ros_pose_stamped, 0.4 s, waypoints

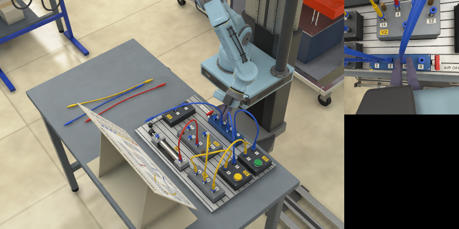R 398 308 86, 63 12 -76, 18 -98 0, 9. Base. Camera 1201 1160 1398, -37 -56 -74, -80 60 -5
pose: {position: {x: 0.3982, y: 0.3075, z: 0.0858}, orientation: {x: -0.936, y: -0.084, z: -0.342, w: 0.032}}
gripper: {position: 0.0087}
base: {forward: 0.0000, left: 0.0000, turn_left: 0.000}

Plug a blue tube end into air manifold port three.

pose: {position: {x: 0.3972, y: 0.3068, z: 0.0908}, orientation: {x: -0.931, y: -0.085, z: -0.352, w: 0.032}}
gripper: {position: 0.0000}
